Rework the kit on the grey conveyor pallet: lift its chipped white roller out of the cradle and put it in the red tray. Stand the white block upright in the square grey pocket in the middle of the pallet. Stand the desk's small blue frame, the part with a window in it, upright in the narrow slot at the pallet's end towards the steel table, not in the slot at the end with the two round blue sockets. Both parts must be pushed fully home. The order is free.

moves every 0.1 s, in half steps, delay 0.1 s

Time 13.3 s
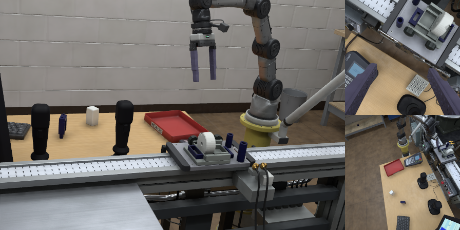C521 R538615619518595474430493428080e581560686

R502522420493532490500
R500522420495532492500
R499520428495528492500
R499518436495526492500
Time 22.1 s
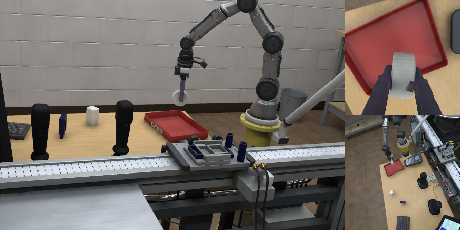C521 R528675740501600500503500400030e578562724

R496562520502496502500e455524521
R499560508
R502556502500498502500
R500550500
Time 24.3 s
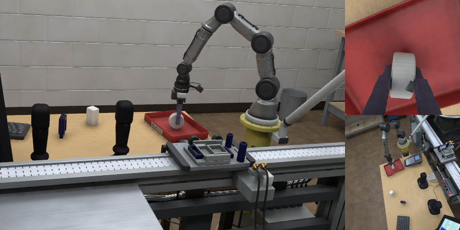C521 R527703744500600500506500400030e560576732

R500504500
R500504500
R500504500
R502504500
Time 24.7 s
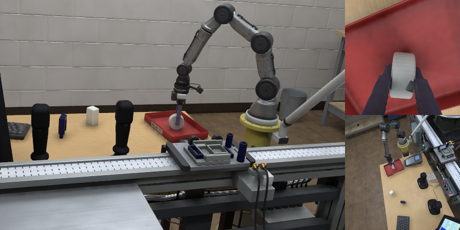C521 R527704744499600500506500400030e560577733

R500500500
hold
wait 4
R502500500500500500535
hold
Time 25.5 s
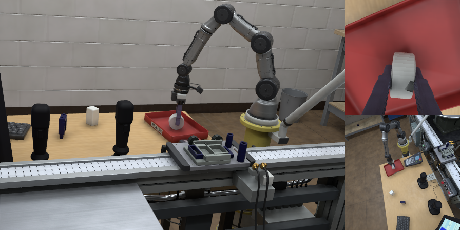C521 R527704744500600500506500400034e560577733

hold
hold
hold
hold
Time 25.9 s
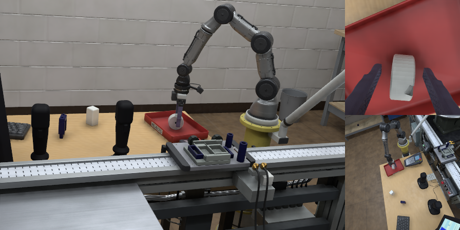C521 R528704744500600500506500400065e560577733

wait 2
R500490500500500500510
R500480500
R498468500
R498458498
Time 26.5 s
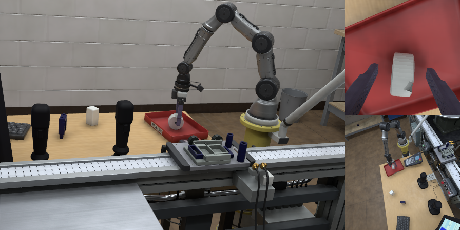C521 R528700744499600500506500400075e562574732

R500446500
R502436502
R498428502
R494426496
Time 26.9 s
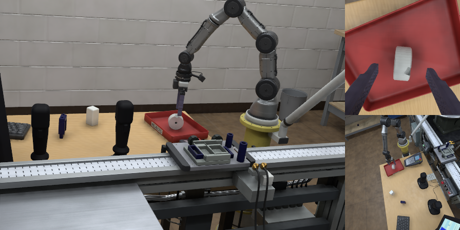C521 R527689744499600500506500400075e568569730

R479434490500502502500
R461448483500502504500
R446468476498500506500
R434484469499500508500
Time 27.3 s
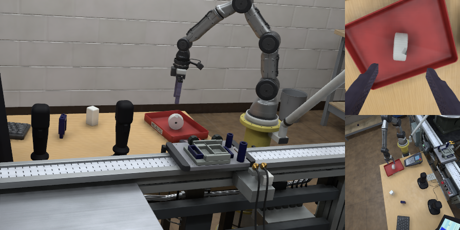C521 R521676741497600500506501400075e574563726

R423494466499502510500
R417498464499502510500
R415502462499500512500
R415502462499500512500
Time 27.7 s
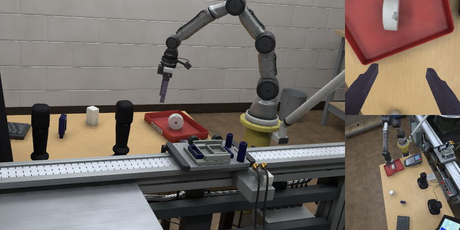C521 R502674733489599500505500400075e565567722

R417502464499502512500
R419500462499502512500
R419498460499502512500
R417498460501502512500
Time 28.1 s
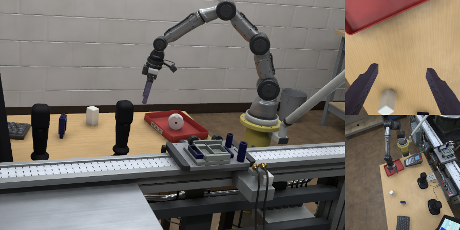C521 R484674724481598499503500400075e557572719

R417502462501500512500
R419506462499500514500
R421510464499500516500
R421514468499500518500
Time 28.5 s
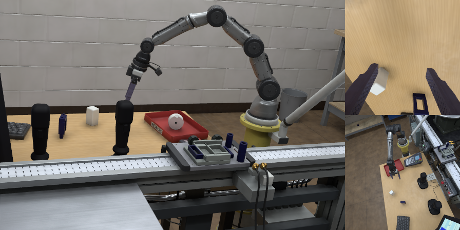C521 R467676716472596500503501400075e548579715

R417514468499500518500
R415514468499502520500
R417516464499502520500
R419516464499500520500
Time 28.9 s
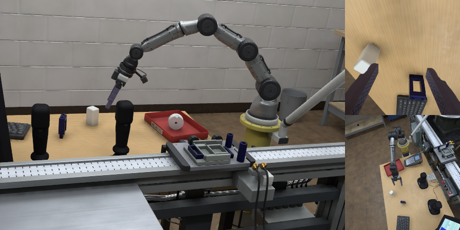C521 R449679708459591500502501400075e539589711

R417516466499500520500
R419516466499500520500
R426516469499500518500
R432514471499500516500
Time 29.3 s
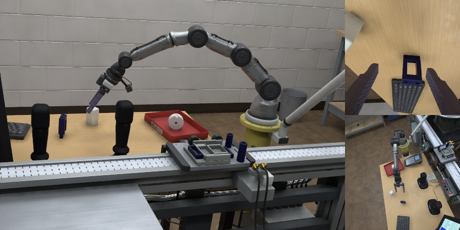C521 R431682701447585499502500400075e532601707

R442512476499500514500
R454510481499500512500
R467508484499500510500
R479508490500500506500
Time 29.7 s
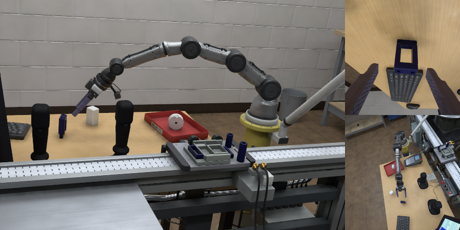C521 R421685697440580499502500400075e527610705

R490504495500500504500
hold
hold
hold
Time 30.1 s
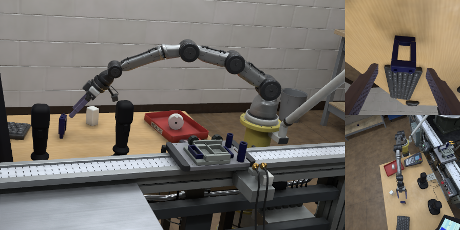C521 R420685696438579499502500400075e527611704

R498504500500500500497
R494508498500500502496
R492512499
R490514499500500502500
R486516499500500504500
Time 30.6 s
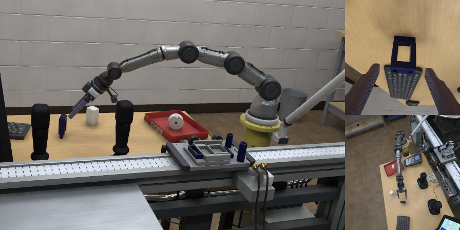C521 R419687696438578499502500400071e526614704

R484522499500500506496
R482526499500500506500
R480530499498500506500
R478530498498500506500
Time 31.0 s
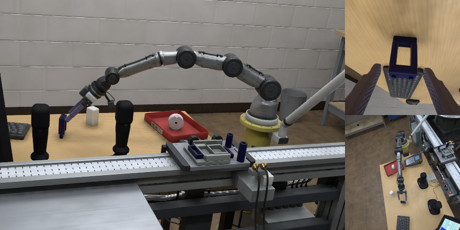C521 R415692695435576499502500400067e524621704

R476528500500500506497
R478524500500500506500
R482522501500498506500
R484518501500498506500
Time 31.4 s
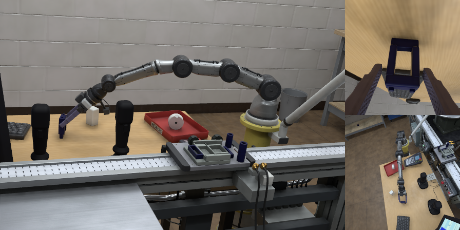C521 R410698695432573499502500400064e522630704

R486514499
R488512497500500502500
R492508499500500502500
R496504500
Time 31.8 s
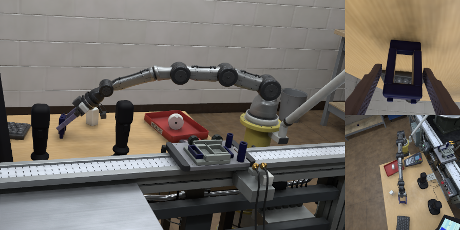C521 R407701695430571498503500400064e521636704

R498502500
hold
hold
R500500500500500500460
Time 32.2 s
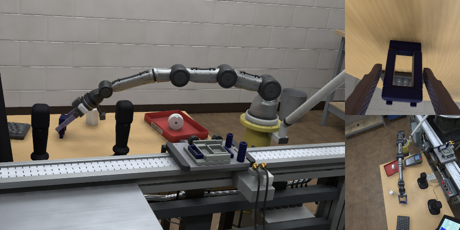C521 R407702695430571498503500400064e521637704

R500500500500500500460
R500500500500500500460
R500500500500500500460
R500500500500500500490
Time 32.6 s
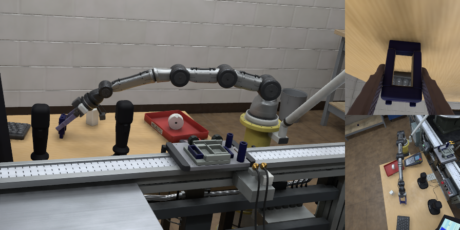C521 R407702695430571499503501400050e521637704

R500500500500500500490
R500500500500500500490
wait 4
R500492500
R502482500
R502472500
R502466500
R500456500
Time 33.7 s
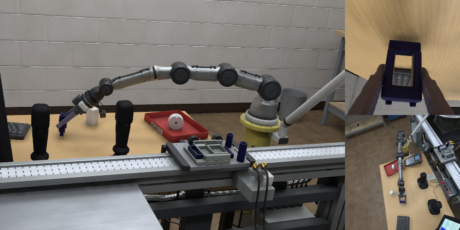C521 R407698695429571499503501400050e521634704

R500446500
R504436500
R508428499
R514418499
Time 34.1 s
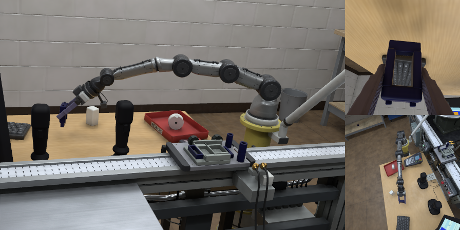C521 R408687695429571498503500400050e522625704

R520416499
R530416498500500498500
R538420497
R544420495500500498500
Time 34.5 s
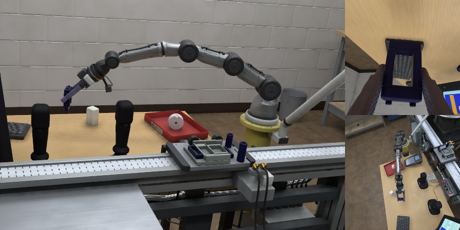C521 R412669695430571498503500400050e527609704

R546422495500500496500
R548424496
R548426498500500496500
R550426498
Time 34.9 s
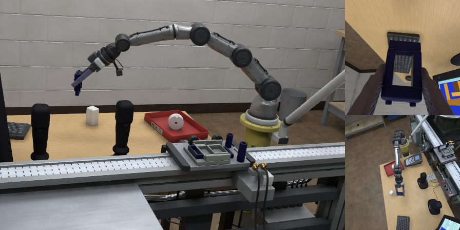C521 R423650694431572498503500400050e539589704

R552426496500500496500
R550428492
R547432488
R549440482500498498500
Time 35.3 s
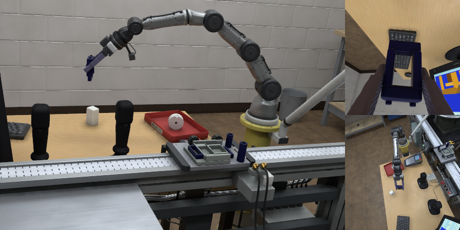C521 R434634693432574498503500400050e549576704

R551446478
R552456468500498498500
R553466456500496498500
R554478444500496498500
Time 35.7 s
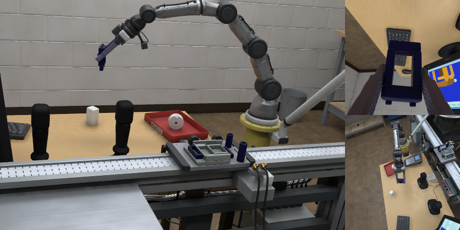C521 R445623687433574497504500400050e560568703

R555488436500494500500
R555496428500494500500
R556498422500494500500
R556498420500494500500
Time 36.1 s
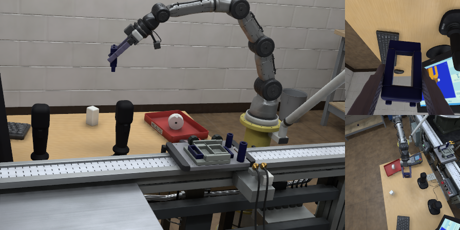C521 R457621672433574495508500400050e569564698

R556498422498494500500
R557498426498494500500
R555498428500494502500
R555496428500494502500
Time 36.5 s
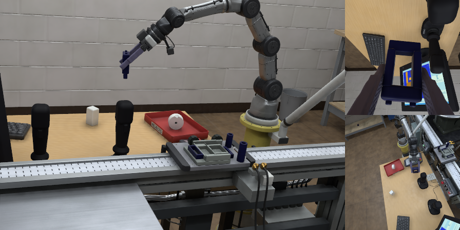C521 R470620656433573491513500401050e576561694

R555496426500494500500
R552498424500494500500
R553500426500492500500
R553500426498492500500
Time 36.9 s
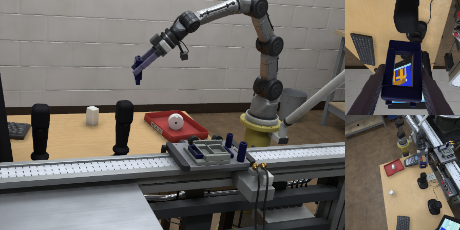C521 R480620641433573489516500401050e580561691

R553498426498494500500
R553500426500494500500
R553500426500494502500
R555500428500494502500
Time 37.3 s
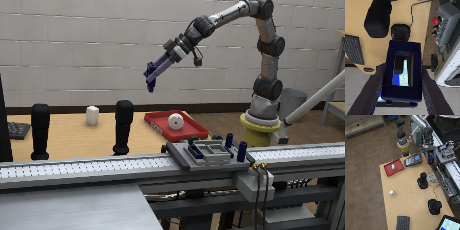C521 R493620623433573485522500402050e585561684

R557500430500494500500
R555500430500494500500
R551498426498494500500
R550500424498494500500
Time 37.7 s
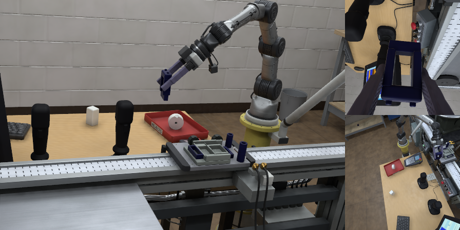C521 R505620608433572482526500403050e588563677

R552500422500492502500
R554502420500492502500
R552502420498494500500
R550502424498494500500
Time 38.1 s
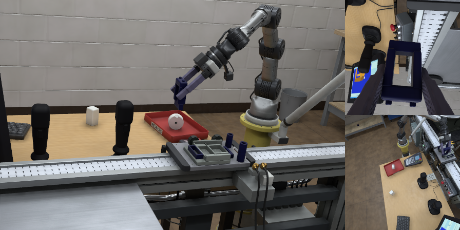C521 R515620593433571479530500405050e590566670

R551506430500494502500
R548516438500494502500
R540528449
R528540466
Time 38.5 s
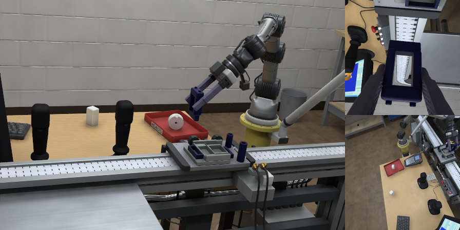C521 R527622576433571476534500406050e593572659

R517552483500498500500
R506556494
R502556498
R498548500
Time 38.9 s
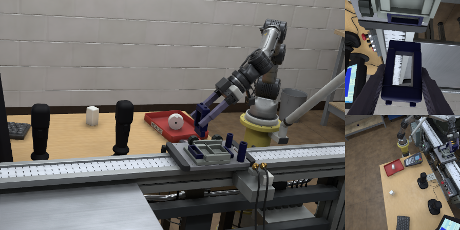C521 R531632573434571476535500406050e594575656

R496540502
R498528502
R500520502
hold
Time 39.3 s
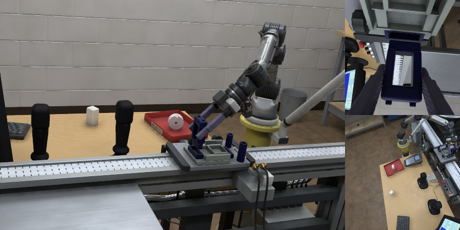C521 R530641573434571476535500406050e593577655

hold
R500500500
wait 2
R500502500
R500504502
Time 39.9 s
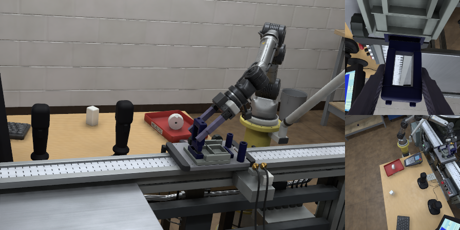C521 R530642573434571475535500406050e593577655

R498504502
R498502502
R500504502
hold
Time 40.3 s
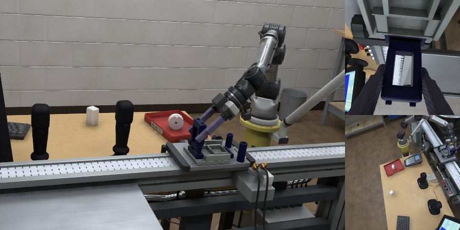C521 R530643573434571476535500406050e593577655

R500504500
hold
R500504498
R500504498
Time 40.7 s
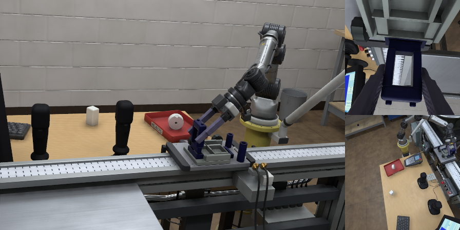C521 R530644573434571476535500406050e593578655

R502506498
R502504500
R500504500
R498504500
